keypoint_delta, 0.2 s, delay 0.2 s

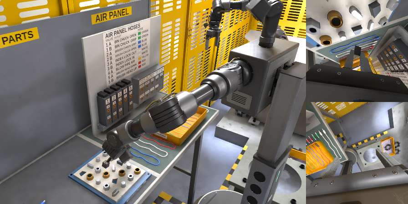R 427 569 1791, 0 100 0, 70 0 71, 110. L -113 823 948, 14 70 70, -59 -51 63, 19. Base. Camera 936, 1 50 87, 100 -2 0

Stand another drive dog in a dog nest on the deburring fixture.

R500500500 L475511418488515484480482523 B500500500
